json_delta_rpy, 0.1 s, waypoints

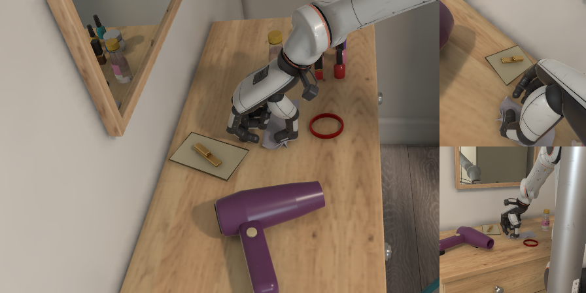R 628 -159 901, -7 -1 -100, 100 1 -7, 15, tips 24 41 155, 24 93 157, 9 62 106, -14 57 93, -30 56 85. Camera 456 592 1664, 25 -67 -70, -97 -18 -17

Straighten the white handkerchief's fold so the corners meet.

{"arm": {"position": {"x": -0.1, "y": 0.0, "z": -0.7}, "rotation": {"roll": 0.0, "pitch": -0.1, "yaw": 0.0}, "thumb": {"thumb_x": 0.0, "thumb_y": 0.0, "thumb_z": -1.0}, "index": {"index_x": 0.4, "index_y": -1.3, "index_z": -0.2}, "middle": {"middle_x": 0.0, "middle_y": 0.1, "middle_z": -0.4}, "ring": {"ring_x": 0.0, "ring_y": -0.1, "ring_z": -0.7}, "little": {"little_x": 0.5, "little_y": 0.4, "little_z": -1.5}}}
